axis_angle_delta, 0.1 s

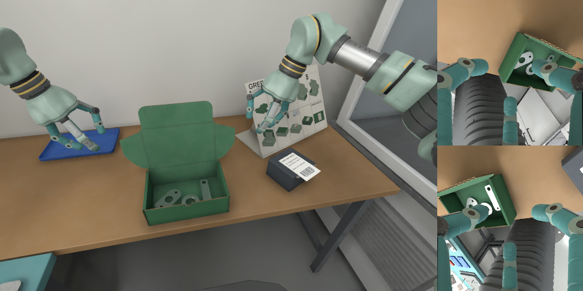R 588 -215 249, 6 34 -94, -75 -61 -27, 58, tips 0 -37 146, 32 18 147, -32 18 146. L 581 237 246, 9 -31 -95, 85 -47 24, 58, tips 0 37 147, 32 -19 147, -32 -18 147. Base. Camera 111 -14 566, 77 -13 -63, -17 -99 0

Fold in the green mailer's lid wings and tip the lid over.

right position: 5.8 2.0 -1.5; rotation: 0.23 -0.23 0.94 7.4; gripper: 5.8; thumb: 0.0 0.0 0.0; index: 0.0 0.0 0.0; middle: 0.0 0.0 0.0
left position: 5.2 -1.0 -1.0; rotation: -0.20 -0.27 -0.94 13.3; gripper: 5.8; thumb: 0.0 0.0 0.0; index: 0.0 0.0 0.0; middle: 0.0 0.0 0.0
base: 0.0 0.0 0.0
